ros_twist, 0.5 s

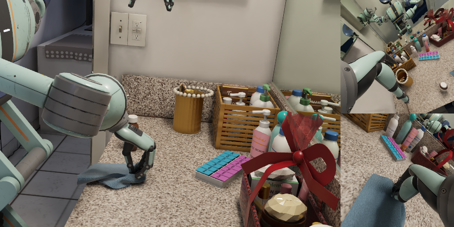R 458 -1 29, 0 0 -100, 100 0 0, 1, tips 17 30 124, 23 46 124, 5 46 125, -12 47 121. L 427 329 428, 0 0 -100, -100 0 0, 96, tips 15 12 123, 21 -106 124, 4 -106 125, -13 -107 122. Camera 553 -935 514, -3 95 -32, 100 6 8

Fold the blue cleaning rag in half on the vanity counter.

right_twist: {linear: {x: 0.011, y: 0.000, z: -0.007}, angular: {x: 0.00, y: 0.00, z: 0.00}}
right_gripper: {position: 0.000}
right_thumb: {thumb_x: 0.000, thumb_y: 0.000, thumb_z: 0.000}
right_index: {index_x: 0.000, index_y: 0.000, index_z: 0.000}
right_middle: {middle_x: 0.000, middle_y: 0.000, middle_z: 0.000}
right_ring: {ring_x: 0.000, ring_y: 0.000, ring_z: 0.000}
left_twist: {linear: {x: 0.000, y: 0.000, z: 0.000}, angular: {x: 0.00, y: 0.00, z: 0.00}}
left_gripper: {position: 0.096}
left_thumb: {thumb_x: 0.000, thumb_y: 0.000, thumb_z: 0.000}
left_index: {index_x: 0.000, index_y: 0.000, index_z: 0.000}
left_middle: {middle_x: 0.000, middle_y: 0.000, middle_z: 0.000}
left_ring: {ring_x: 0.000, ring_y: 0.000, ring_z: 0.000}
